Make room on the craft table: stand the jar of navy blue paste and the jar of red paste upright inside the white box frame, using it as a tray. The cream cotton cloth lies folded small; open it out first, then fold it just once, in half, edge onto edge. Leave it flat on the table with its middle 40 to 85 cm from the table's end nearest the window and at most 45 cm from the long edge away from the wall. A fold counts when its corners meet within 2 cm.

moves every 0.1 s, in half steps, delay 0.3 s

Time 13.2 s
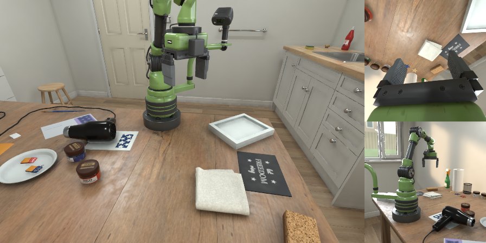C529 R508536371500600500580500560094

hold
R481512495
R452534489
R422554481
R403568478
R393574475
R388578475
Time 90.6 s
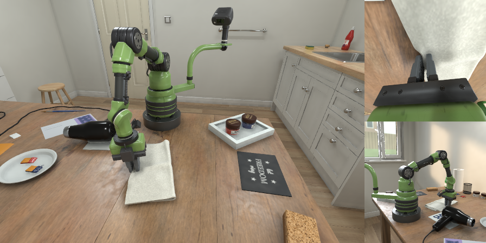C529 R468605362509600501599491513005

hold
hold
hold
R504494502499500510500
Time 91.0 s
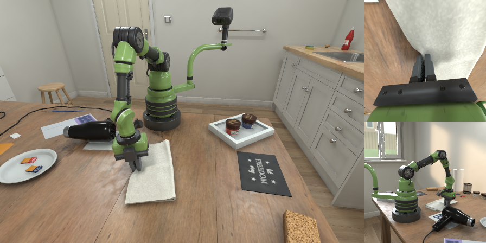C529 R470605362509600501599491513005

R507490505498500517500
R514490508498500517500
R519494509499500510490
R522498510
R523498512
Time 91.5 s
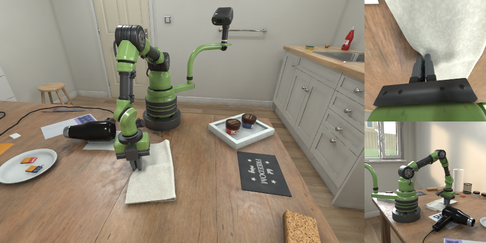C529 R470604363503600500599497513005

R523500512
R523500512
hold
hold
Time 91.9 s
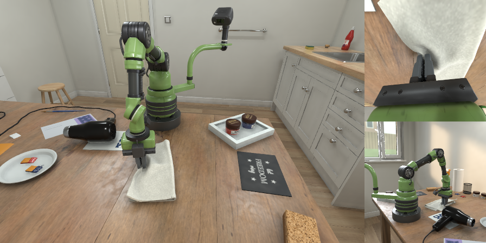C529 R474603365500600500599500513004

hold
hold
R490500494
R477500488500500500518
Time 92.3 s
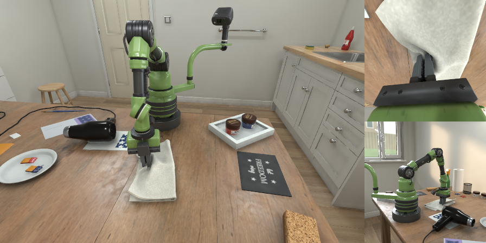C529 R477603366500600500599500513004

R470500488
R469494490500500500516
R477474497
R492450502498500501507
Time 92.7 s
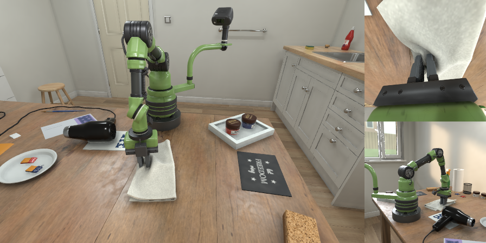C529 R474603365500600500599500513022

R520438523500498500500
R551440547500496500504
R577460568
R591480581500496500503
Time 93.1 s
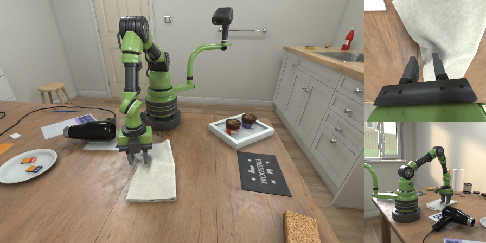C529 R472597365500600500599500513033

R588494578500496500500
R573500569
R547500544502498499500
hold
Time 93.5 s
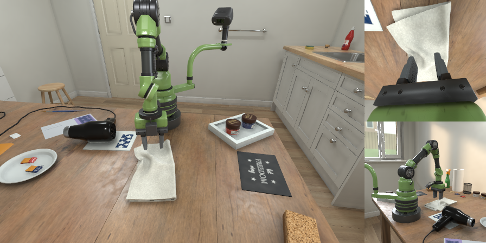C529 R486591378500600499599500516040

hold
hold
hold
R503520512500498500496
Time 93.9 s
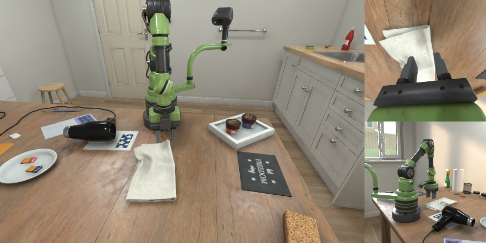C529 R491591383500600500599500516040

R502538524500496500493
R503552533500494500500
R505552532500494500500
R503546521
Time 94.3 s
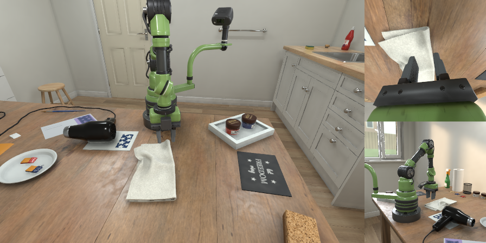C529 R492594385500600500598500517033

R503538512500498500492
R503524505
R508512502500500500491
R510502501
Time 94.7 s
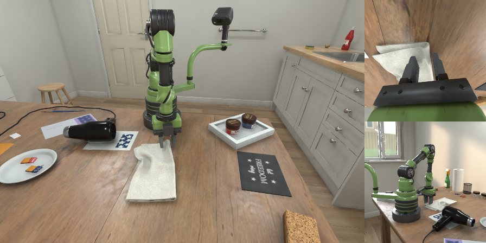C529 R492603389500600500598500520025

R510500501500500500493
R510500501
R511500503500500500495
R511500503
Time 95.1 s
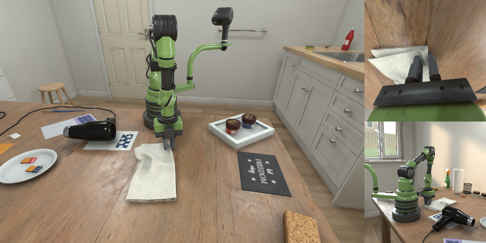C529 R494604389500600500598500520008

R511500503
hold
hold
hold
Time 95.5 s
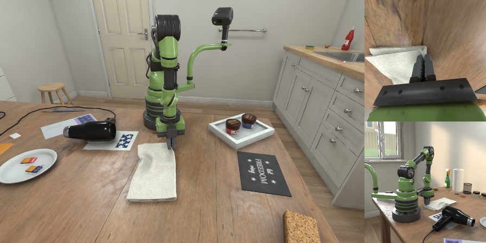C529 R495604390500600500598500520004

hold
R508494502
R517490506
R526488508
R528494509
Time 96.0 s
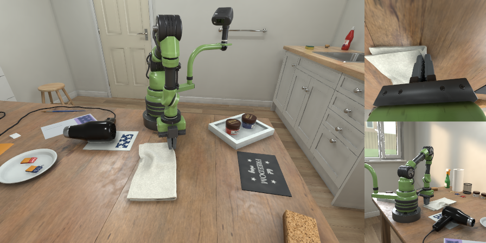C529 R496604390500600500598500520004

R528498509
R527504507
R519504505
hold
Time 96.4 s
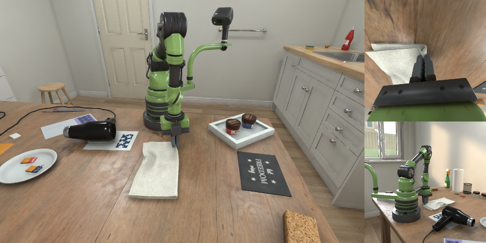C529 R500602391500600500598500520004

hold
hold
R499480498500506500500
R495460496500512500500
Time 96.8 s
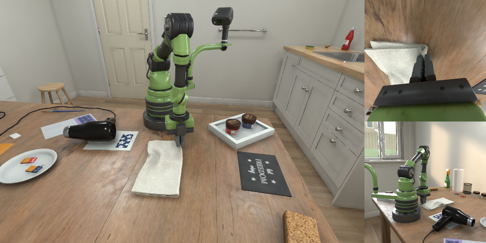C529 R503603392500600500598500520004

R493444492500516500500
R491438489500516500500
R489438485500516500500
R487444486500514500500
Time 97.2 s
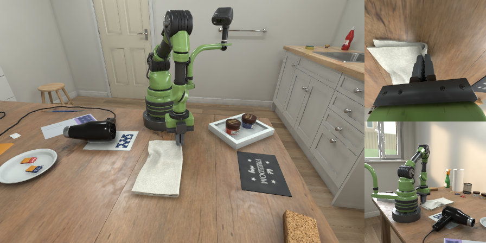C529 R503599392500600500599500516004

R490462492
R495480496
hold
hold
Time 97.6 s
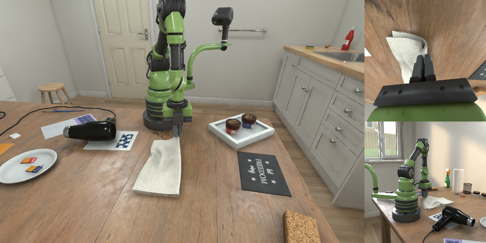C529 R501588390500600500600500507004

hold
R491486496
R480470493
R467458491
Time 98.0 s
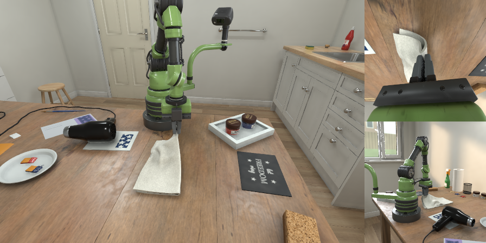C529 R501587389500600500600500506004

R460458491
R452464493
R446472495
R443478494
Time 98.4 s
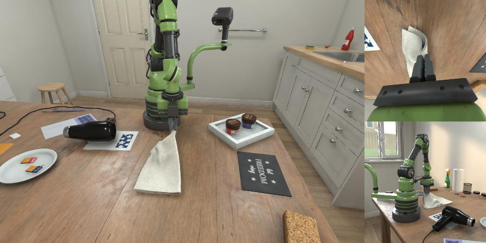C529 R496581388500600500600500506004

R446484495
R463490496
hold
hold
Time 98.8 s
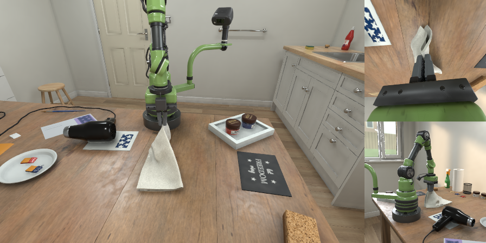C529 R487577387501600500600499506004

hold
hold
hold
hold
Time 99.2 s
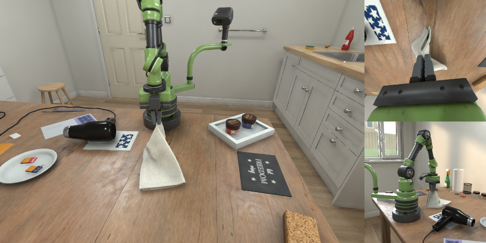C529 R484576387500600500600500506004

R504502502513502502500
R509504507525504504500
R514508508537504504500
R518510510542504505500
R522514515541504506500
R527520519535504508500
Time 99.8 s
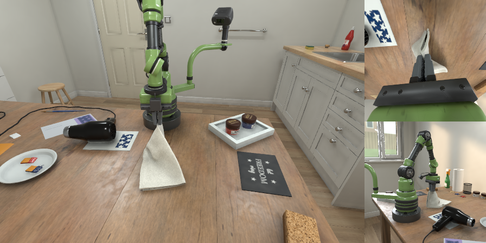C529 R486577387498599512600501505004

R532524523520504507500
R533528525509504507500
R533528525502502508500
R532528523500502507500
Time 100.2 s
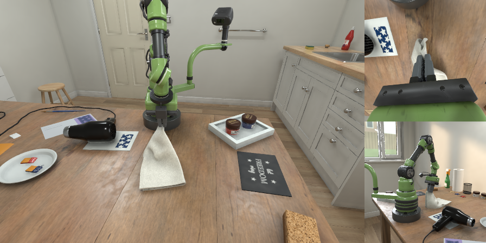C529 R490580390495595532600504503004

R522518515
R511510507
hold
hold
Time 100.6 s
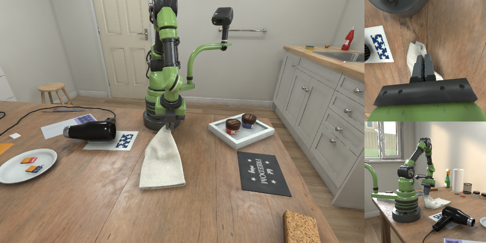C529 R495584394491594533600509502004

hold
R491488496494494497500
R483474491486488492500
R474464487480482489500
R470462485477478488500
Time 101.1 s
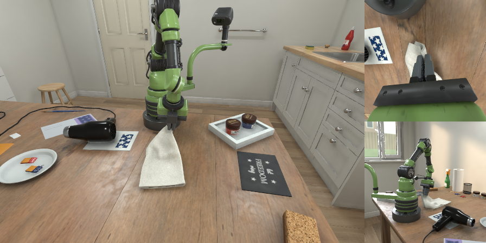C529 R496585394491594533600508502004

R465468484477474488500
R460472484476470491500
R455478487477468493500
R453484488478466494500
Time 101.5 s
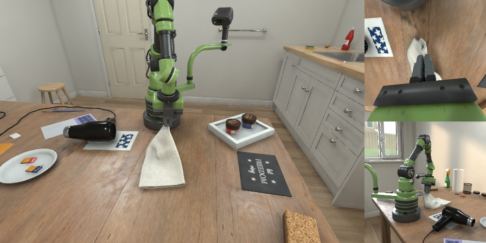C529 R491579392495598520599502512004

R454486490481468495500
R460488491483470494500
R473492493
R486496496495490499500
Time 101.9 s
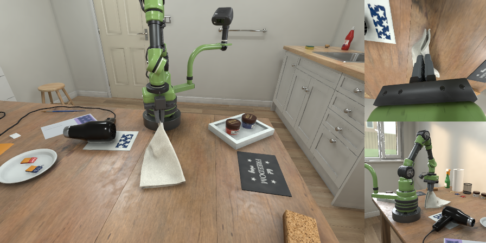C529 R484575390498600506595500531004

hold
hold
hold
R500500500500498500500
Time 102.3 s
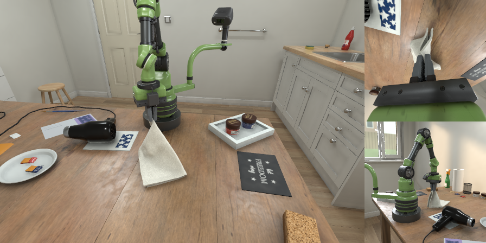C529 R479574389500600500591500541004

hold
hold
hold
hold
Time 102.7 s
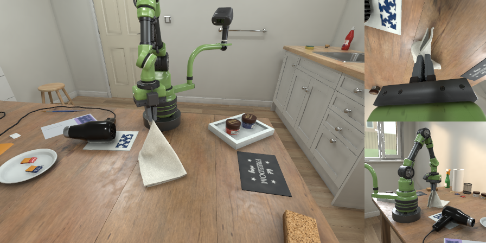C529 R479574389500600500591500541004

hold
hold
hold
hold
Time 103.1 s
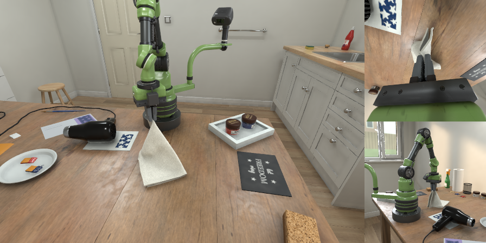C529 R479574389500600500591500542004

R502506499500514500500
R503512498500528500500
R505516497500544500500
R509520492500550500500
R518522483499550498500
R530526473499544498500
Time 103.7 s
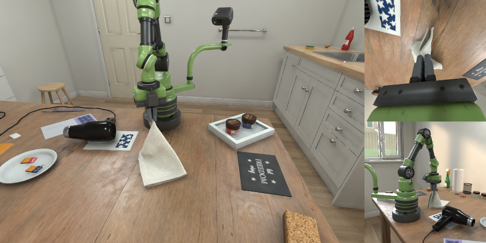C529 R480575388500600500595500532004

R540530470500536500500
R545532469500526500500
R545534474500516500500
R541532478499510498500
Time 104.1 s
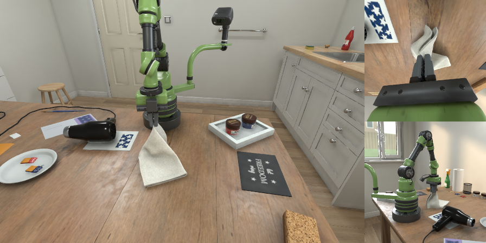C529 R483579385500600500600500505004

R529522486
hold
R505504497
hold
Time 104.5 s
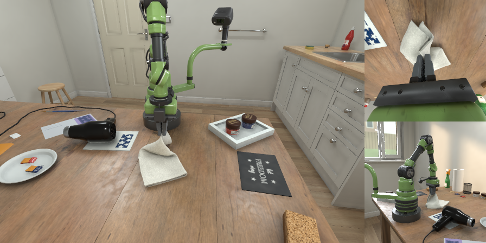C529 R491585381500600500600500495004

hold
hold
R516502495500504500500
R532508491500506500500
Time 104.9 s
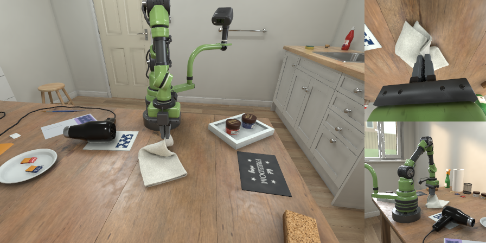C529 R492586380500600500600500494004

R548512491500506500500
R553518495500508500500
R552520506
R550522515500506500500
